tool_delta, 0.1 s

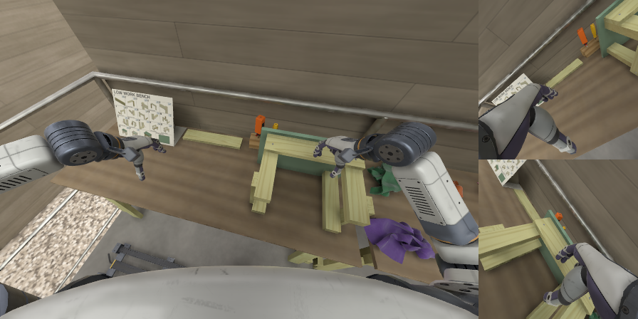R 290 431 321, 0 100 0, -26 0 97, 73, tips 15 3 125, 23 91 125, 7 91 125, -10 40 66, -22 39 60. L -291 432 324, 0 100 0, -25 0 -97, 96, tips 15 12 123, 21 -106 124, 4 -107 125, -13 -107 121, -28 -104 102. Base. Head 0 52. Camera 785, 0 79 62, 100 0 0

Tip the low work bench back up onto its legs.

R499499500500500500499t500500500m500500499r500500500l501501499 L502500499500500500499t500501499i500500500m500500500l500500500 B486445455 E499500
